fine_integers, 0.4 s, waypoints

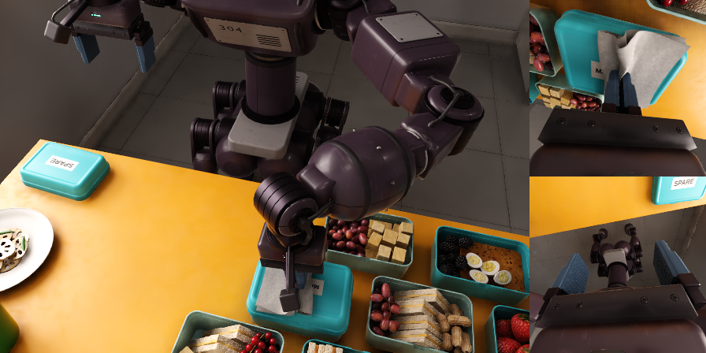R 625 -114 333, 0 0 -100, 0 -100 0, 94. L 819 248 106, 0 15 -99, 2 -99 -15, 3. Camera 1205 296 754, -66 -18 -73, -26 97 0
62471,-11399,33286,-31409,-1,-8,9400,81866,24823,10560,-29861,-228,-23,309

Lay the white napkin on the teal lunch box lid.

62548,-11367,33211,-31412,-4,7,9400,81958,25064,9801,-30924,-235,10,0
